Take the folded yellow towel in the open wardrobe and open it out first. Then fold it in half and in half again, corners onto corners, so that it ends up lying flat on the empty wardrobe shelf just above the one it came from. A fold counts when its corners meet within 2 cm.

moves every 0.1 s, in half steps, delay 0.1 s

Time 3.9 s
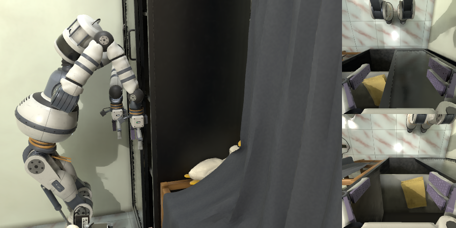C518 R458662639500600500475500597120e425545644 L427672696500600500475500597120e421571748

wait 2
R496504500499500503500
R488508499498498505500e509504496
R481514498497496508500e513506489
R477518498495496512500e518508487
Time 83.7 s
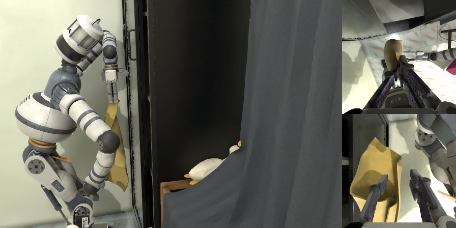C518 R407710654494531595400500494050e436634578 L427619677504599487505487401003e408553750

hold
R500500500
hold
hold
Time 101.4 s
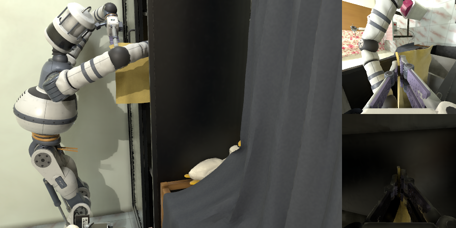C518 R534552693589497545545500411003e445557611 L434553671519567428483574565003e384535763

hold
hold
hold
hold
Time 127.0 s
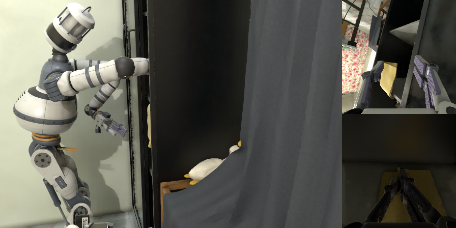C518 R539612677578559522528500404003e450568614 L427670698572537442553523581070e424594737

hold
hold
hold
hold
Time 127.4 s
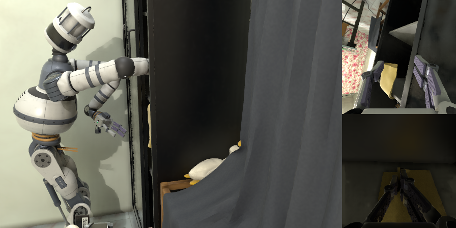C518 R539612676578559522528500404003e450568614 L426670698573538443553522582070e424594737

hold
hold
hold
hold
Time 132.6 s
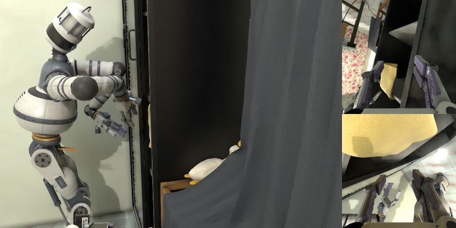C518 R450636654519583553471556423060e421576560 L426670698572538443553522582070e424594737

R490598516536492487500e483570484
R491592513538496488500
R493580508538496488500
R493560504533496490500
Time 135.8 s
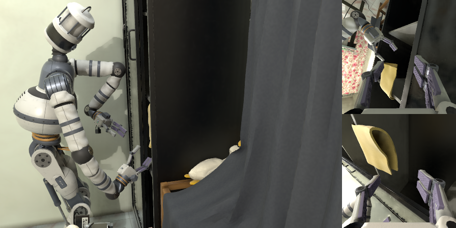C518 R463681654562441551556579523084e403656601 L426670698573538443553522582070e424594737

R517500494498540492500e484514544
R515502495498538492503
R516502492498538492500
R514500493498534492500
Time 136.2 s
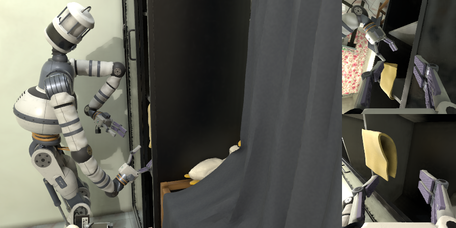C518 R466681653570438534565576505090e400658609 L426670698573538443553522582070e424594737

R512500496500522496500
R504500500
hold
hold
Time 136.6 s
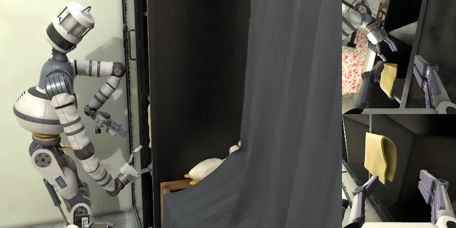C518 R467681652572436525567574497090e401658617 L426670698573538443553522582070e424594737

R500480504501514497500
R500458509503528496500
R501450511504536494500
R504452509504536494500
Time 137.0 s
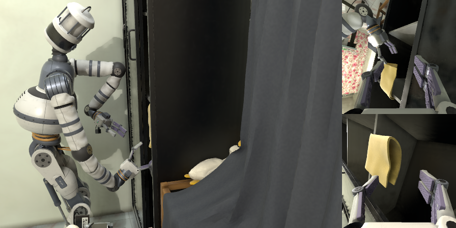C518 R468676653574434516567573489090e399659614 L426670698573538443553522582070e424594737

R509454509502528495500e490504507
R513454504503518496497e493502495
R519456502e506498481
R525458501e519492475
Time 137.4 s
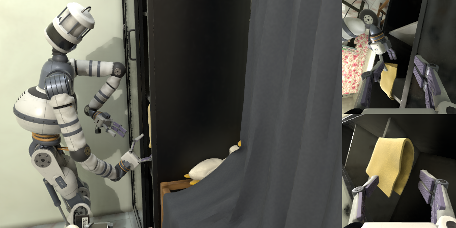C518 R470666654574432501566572478090e397659614 L426670698573538443553522582070e424594737

R524466499499500498495e520492477
R520474499
R511486499
hold
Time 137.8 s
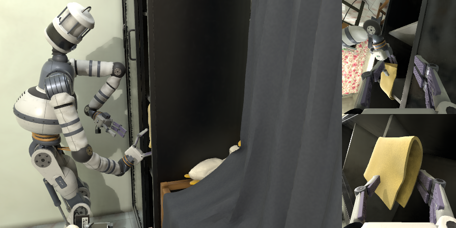C518 R474660654573432501567571478085e400658610 L426670698572538443553522582070e424594737

hold
R500500500500500500486
hold
hold
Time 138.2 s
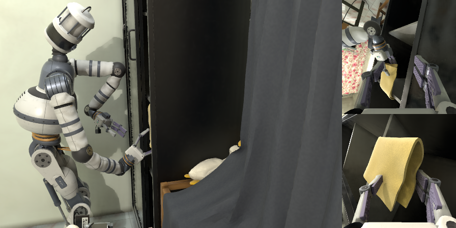C518 R474660654573432501567571478071e401658610 L426670698573538443553522582070e424594737

hold
R500500500500500500485
hold
hold
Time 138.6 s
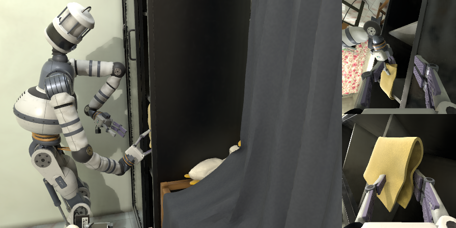C518 R474660654573432501567571478056e401658610 L426670698573538443553522582070e424594737

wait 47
R498500501500500500490
R498500501500500500490
R500500500500500500490
hold
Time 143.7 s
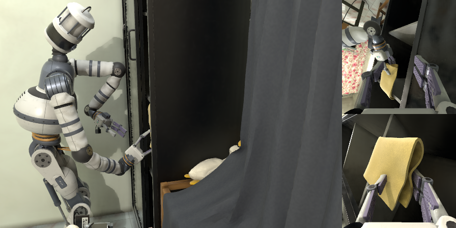C518 R474660654573432501567571478056e400658610 L426670698573538443553522582070e424594737

hold
R500500500500500500496
hold
hold
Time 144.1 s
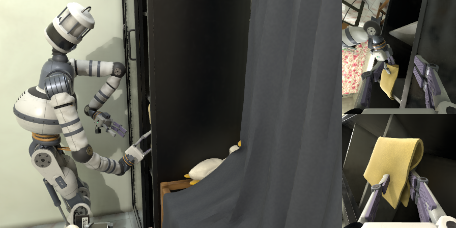C518 R474660654573432501567571478042e401658610 L426670698573538443553522582070e424594737

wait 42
R500500500500500500490
R500500500500500500490
R500500500500500500490
hold
R500500500500500500496
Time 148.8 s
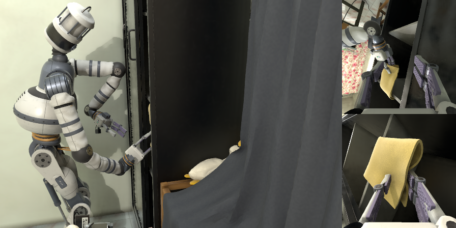C518 R474660654573432501567571478032e401658610 L426670698573538443553522582070e424594737

hold
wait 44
R500500500500500500490
R500498500500500500490
R498498501500500500490
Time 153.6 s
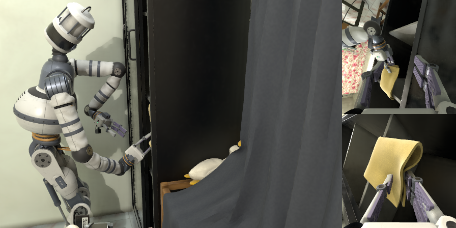C518 R474660654573432501567571478028e401658610 L426670698573538443553522582070e424594737

hold
hold
R500500500500500500496
hold
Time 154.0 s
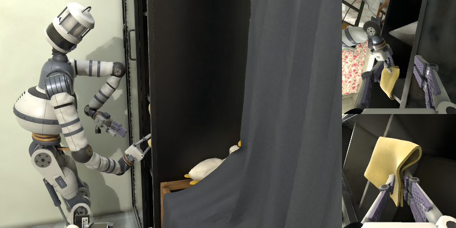C518 R474659654573432501567571478018e400658609 L426670698573538443553522582070e424594737

hold
hold
hold
hold
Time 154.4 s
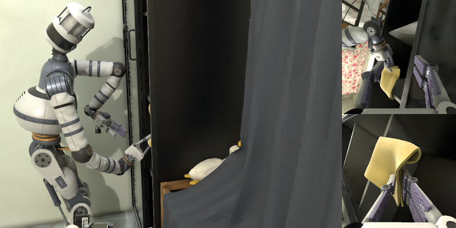C518 R474659654573432501567571478013e400658609 L426670698573538443553522582070e424594737

hold
hold
hold
hold
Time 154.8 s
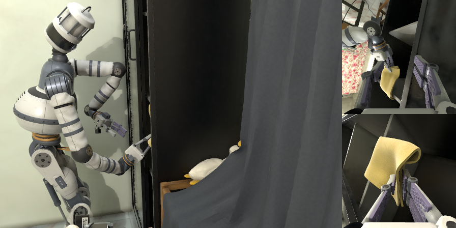C518 R474659654573432501567571478013e400658609 L426670698573538443553522582070e424594737

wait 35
R500500500500500500493
R500500500500500500493
R500500500500500500493
hold
R500500500500500500494
hold
hold
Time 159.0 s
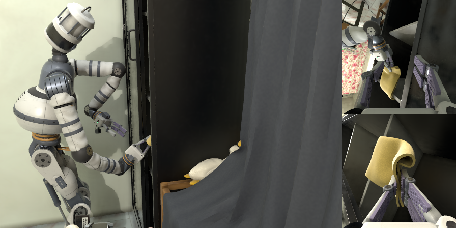C518 R474659654573432501567571478006e400658609 L426670698573538443553522582070e424594737

hold
hold
hold
hold
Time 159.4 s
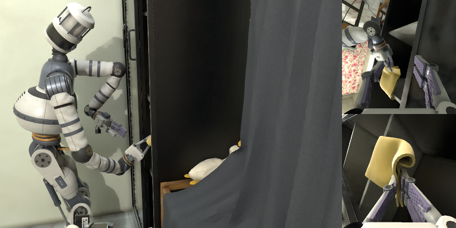C518 R474659654573432501567571478006e400658609 L426670698573538443553522582070e424594737

hold
hold
hold
hold
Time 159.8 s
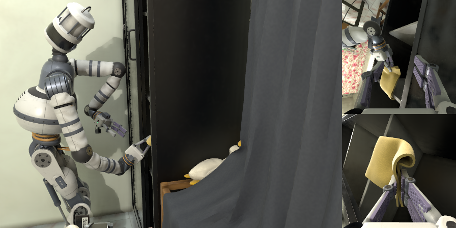C518 R474659654573432501567571478006e400658609 L426670698573538443553522582070e424594737

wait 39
R497498499500486504500
R496496500499472512500
R491496500500464513500
R491496500500462513500
R491496500500462513500
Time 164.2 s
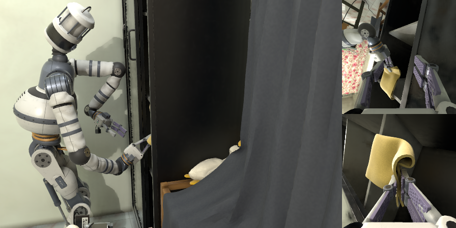C518 R473659654576436512565575488006e400657600 L426670698573538443553522582070e424594737

R491494500498462514500
R491494500499462512500e504470440
R491494500499464512500
R493494499500464513500
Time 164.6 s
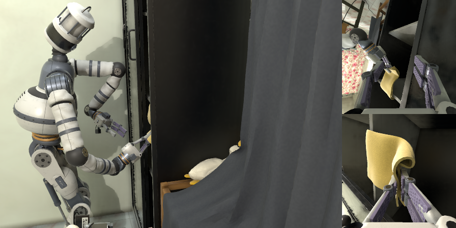C518 R472658654576444532558581504006e401651587 L426670698573538443553522582070e424594737

R493494499498464514500
R491492500495466516500
R492490502492468520500
R490488503489472523500
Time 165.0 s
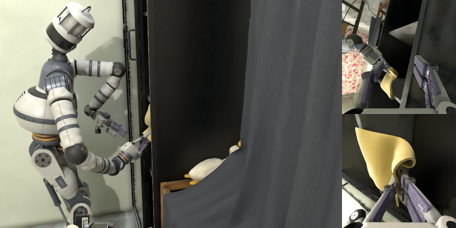C518 R470656654571452551547587516006e403644577 L426670698573538443553522582070e424594737

R487490502486474525500
R487490502483474524500
R489488501483474524500
R489488501483474524500
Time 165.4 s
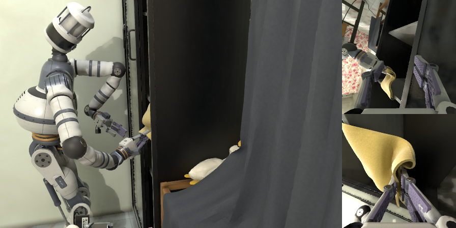C518 R468654655567469567529595515006e405633566 L426670698573538443553522582070e424594737

R489486501484474526500
R491486500486474525500
R495486498483474524500
R499486498478480522500
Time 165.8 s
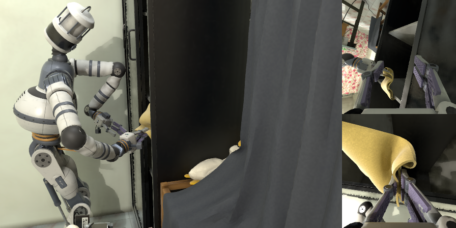C518 R466652655558488581510599508006e408620559 L426670698573538443553522582070e424594737

R501486497472486521500
R499484498469490518500
R499482498466490517500
R500482500466490517500
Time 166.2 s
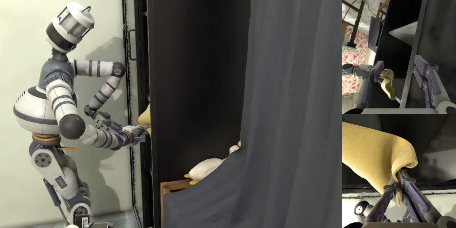C518 R465649655548511587495599490006e409608554 L426670698573538443553522582070e424594737

R500482500466492517500e498474492
R498480501466492517500e503476496
R498480501464492518500e510484502
R501478502466494517500e520488508
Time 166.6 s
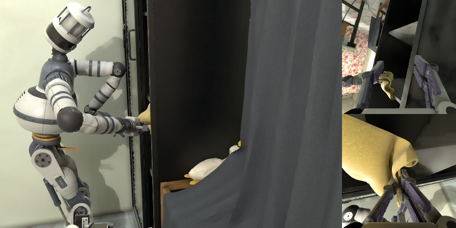C518 R465645655540536584485593467006e408601552 L426670698573538443553522582070e424594737

R497476504467494519500e527496513
R497474504467500519500e533504517
R495468503466508517500e541504524
R495462503466512517500e550500529
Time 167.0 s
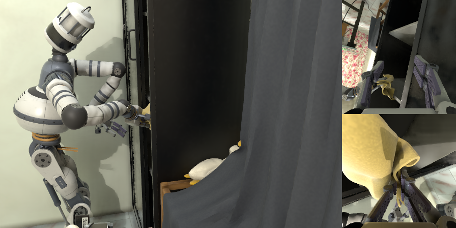C518 R465640655532559574476581446006e413600554 L426670698573538443553522582070e424594737

R497456504466514517500e561496537
R497452504466514517500
R498446505468514516500
R501432502474522515500
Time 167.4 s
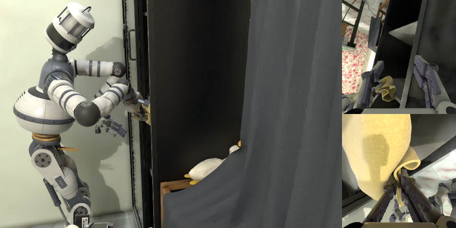C518 R464632655530578555462563432006e424599561 L426670698573538443553522582070e424594737

R504416498482530513500
R505398493487536513500
R509386491488536513500e542420548
R513390494491536509500e529406546
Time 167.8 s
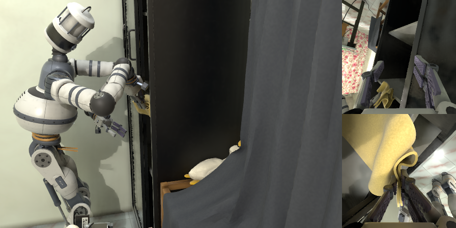C518 R464616655530587538444549433006e435592571 L426670698573538443553522582070e424594737

R517400498494534505500e518408540
R535416507502530495500e512434532
R558426513510526484500
R582438522513522478500
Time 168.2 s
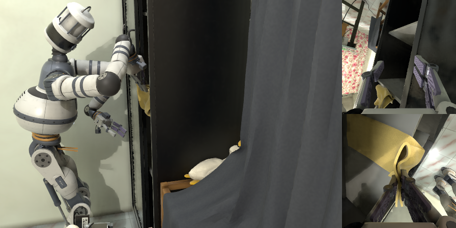C518 R468595654535590527429544445006e440575579 L426670698573538443553522582070e424594737

R597444525516522474500
R600464526516522474500e514498529
R595482524514522475500e516508528
R586498524511518477500e516516523
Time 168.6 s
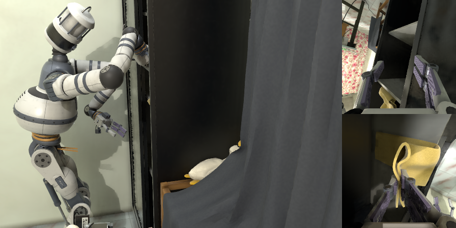C518 R485585659552581528429559461006e442571584 L426670698573538443553522582070e424594737

R579512523509516478500
R572524522508516480500
R562530521508514480500
R540524513
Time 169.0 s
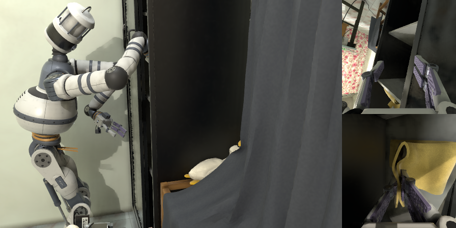C518 R501586663565572526434570473006e445574590 L426670698573538443553522582070e424594737

R517512507
hold
R501502502501500497500
hold
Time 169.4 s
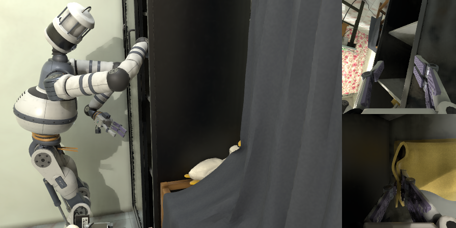C518 R506589665569568525436574477006e446576591 L426670698573538443553522582070e424594737

R500502500
hold
hold
hold
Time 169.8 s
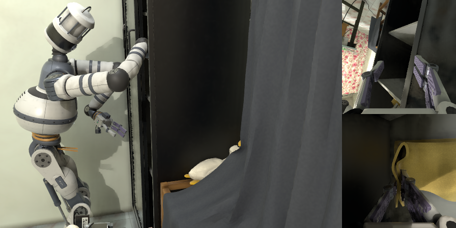C518 R506589665570567525437574478006e446576591 L426670698573538443553522582070e424594737

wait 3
R501500502e490470494
Re483450488
Re476436487
Re476440492
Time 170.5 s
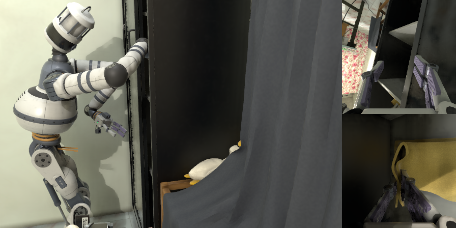C518 R506589665570567525437574478006e444571590 L426670698573538443553522582070e424594737

Re473438496
Re473440500
Re472440503
Re470440508
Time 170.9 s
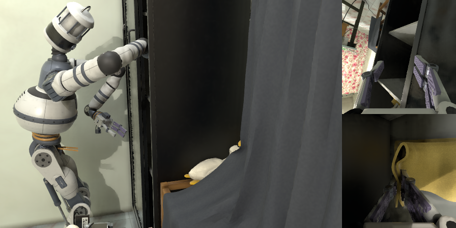C518 R507589665570567525437574478006e440559589 L426670698573538443553522582070e424594737

Re469440513 Le502500495
Re472448516
R499506498
hold
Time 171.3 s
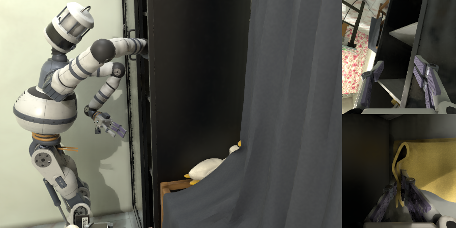C518 R507590665570567525437574478006e434548591 L426671698572538443553522582070e424594737

hold
hold
hold
hold
R526510507500502500500
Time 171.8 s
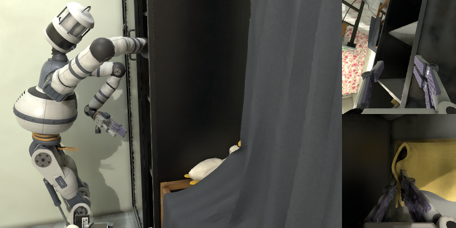C518 R506589665570567525437574478006e433547592 L426670698573538443553522582070e424594737

R551520513500504500500
R563528515500506500500
R559528515500506500500
R554528513500506500500
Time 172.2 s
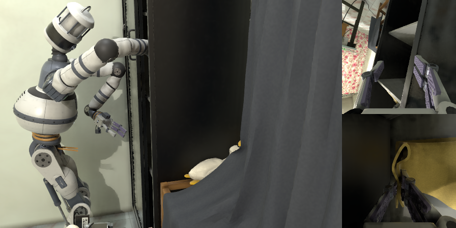C518 R514593667570568523436574479006e437548597 L426670698573538443553522582070e424594737

R548528512500506500500
R541530511502506499500
R534530510502506499500
R530530507e517524521
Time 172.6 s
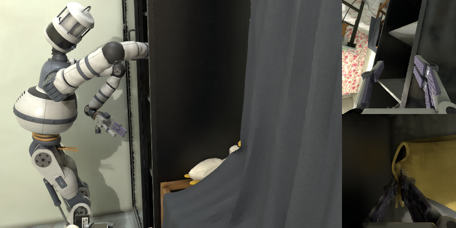C518 R524598670570569520434573481006e442552605 L426670698573538443553522582070e424594737

R528532506500502500500e518524522
R523534506498502501500e515526517
R521532505
R515532504500502500500
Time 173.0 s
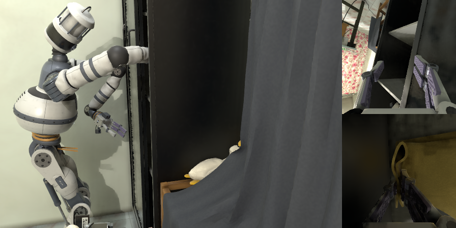C518 R529605671570569519433572482006e445557610 L426670698573538443553522582070e424594737

R513532503
R505522502
hold
R500502500
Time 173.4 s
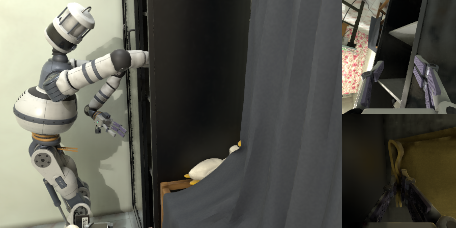C518 R532611672570569518433572483006e447560612 L426670698573538443553522582070e424594737

hold
hold
hold
R502498499499500503505
R503496501500500504515
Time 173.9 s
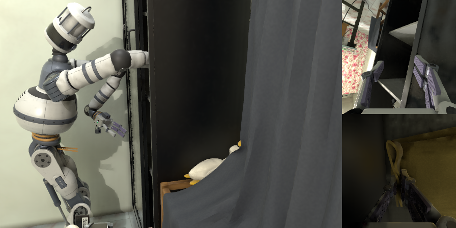C518 R532611672570569518433572483006e447560612 L426670698573538443553522582070e424594737

R503494501498502505500
R503490501498502505526
R503484501498500505500
R503480501500500504520
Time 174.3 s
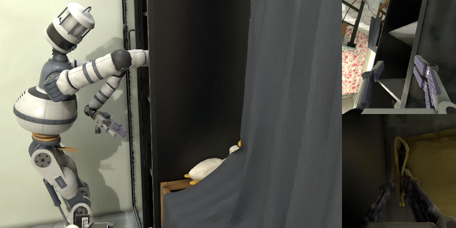C518 R532609672567572517430569483029e447560613 L426670698573538443553522582070e424594737

R502474499499500503500
R500466500499500503503
R500452500
R498446501499500503504
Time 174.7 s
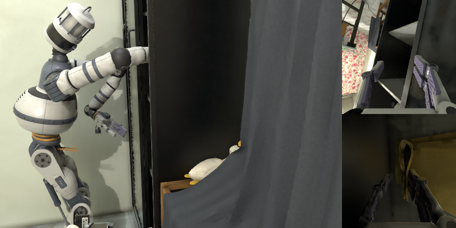C518 R533603672565574517429568482042e446559615 L426670698573538443553522582070e424594737

R497454499498498501500
R497466499496496500505
R497480499489486496500
R496490502483478493506
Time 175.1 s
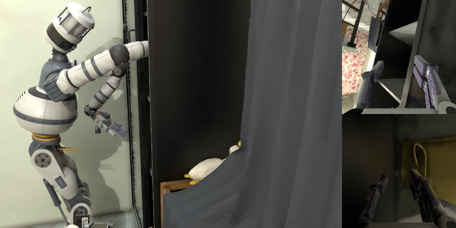C518 R532595672565574516429567479051e445556616 L426670698573538443553522582070e424594737

R496496504479472490500
R496496504478472491505e500502491
R495496507478470491500
R493498508478470491505
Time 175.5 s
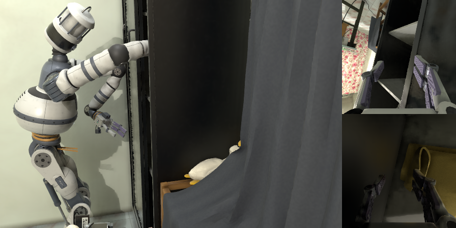C518 R531594673566573518439566456062e445555615 L426670698573538443553522582070e424594737

R491500509479472490500
R490498512479472490505
R491498513479472490500
R489500514478472491505
